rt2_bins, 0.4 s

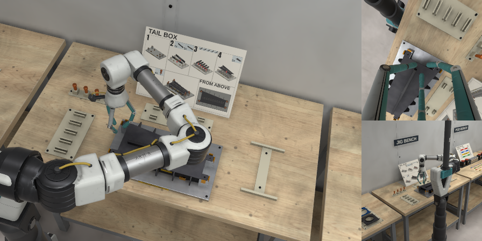R 443 -187 145, -7 0 -100, 100 -5 -6, 31, tips 0 -22 199, 19 11 200, -19 11 200. Base. Camera -379 -578 1446, 57 11 -81, 27 -96 6

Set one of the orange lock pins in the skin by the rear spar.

0 183 163 124 129 124 105 214 128 129 128 127 127 128 129 128 128 128 128 128
